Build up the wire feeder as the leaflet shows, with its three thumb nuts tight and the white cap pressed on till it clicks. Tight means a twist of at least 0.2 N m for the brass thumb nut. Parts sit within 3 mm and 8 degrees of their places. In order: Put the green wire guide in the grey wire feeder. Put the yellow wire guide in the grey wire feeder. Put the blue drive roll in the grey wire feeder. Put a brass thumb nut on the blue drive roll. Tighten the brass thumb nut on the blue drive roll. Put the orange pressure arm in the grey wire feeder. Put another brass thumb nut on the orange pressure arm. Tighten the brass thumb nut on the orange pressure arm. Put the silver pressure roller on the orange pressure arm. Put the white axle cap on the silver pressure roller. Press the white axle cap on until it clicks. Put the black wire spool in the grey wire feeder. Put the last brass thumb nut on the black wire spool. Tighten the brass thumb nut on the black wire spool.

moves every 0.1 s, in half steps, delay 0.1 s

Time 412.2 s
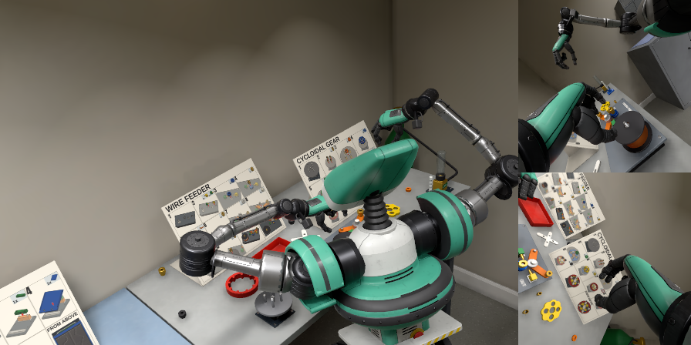C528 R585706671494595531406484531032t515523624i524570625m506570625r490540566l478539560e662714608 L532744614544587522423550459038t515490624i515417625m506456574r490460566l479461559e431706538

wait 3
Lt500502501i500497501m500500505
Lt500509501i503489501m499495523
Lt500516500i505482500m498472544
Lt500519498i506482498m498448543
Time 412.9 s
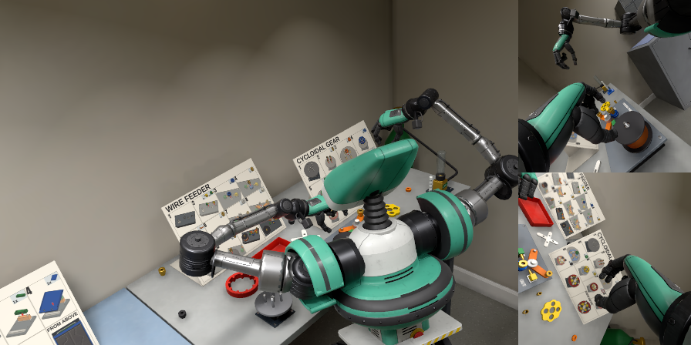C528 R585706671494595531406484531032t515523624i524570625m506570625r490540566l478539560e662714608 L532744614544587522423550459048t515496625i517409627m506455590r490460566l479461559e431706538

Li506489498m498449526
Lm503464507
Lm503483500
hold
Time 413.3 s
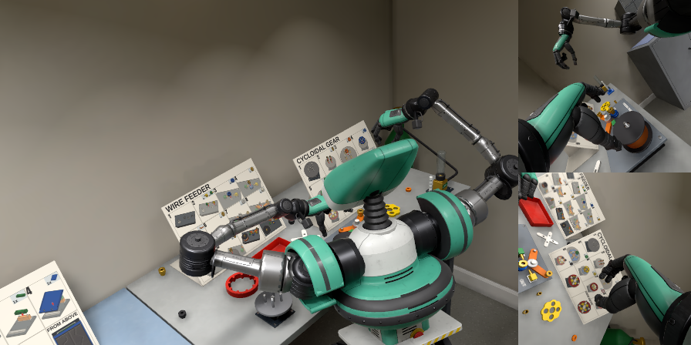C528 R585706671494595531406484531032t515523624i524570625m506570625r490540566l478539560e662714608 L532744614544587522423550459096t515511623i524395624m505398626r490460566l479461559e431706538

hold
Lm500499500
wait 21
L476500495496494503500t500493502i500502501m500502500
L448502488494486504500t500487502i500508501m500508500
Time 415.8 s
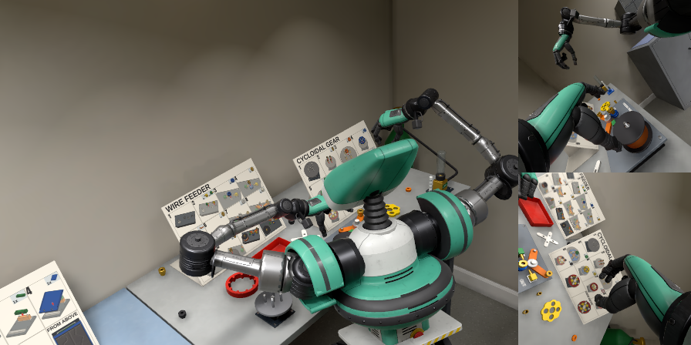C528 R585706671494595531406484531032t515523624i524570625m506570625r490540566l478539560e662714608 L532744614544587522423549459096t515512623i524395624m507393625r490460566l479461559e431706536

L418502482491476505500t500484501i500511501m500512500
L396502476490470506500i500512500m500512500
L382502473489466508500t500491500i500511500m500512500
L375504472488464507500t500489500i500511500m500512500
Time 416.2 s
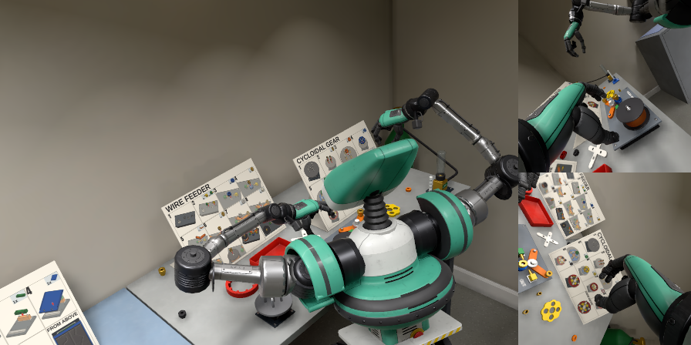C528 R585706671494595531406484531032t515523624i524570625m506570625r490540566l478539560e662714608 L513745610537590524431544443073t515495624i524408626m507407625r490460566l479461559e429712514

L375506474488462507500t500486500i500511500m500512500
L374506476490462506500t500489500i500511500m500512500
L372506475492462507500t500490500i500512500m500512500
L373506473491462509500t501499499i500502499m500502499e534564434
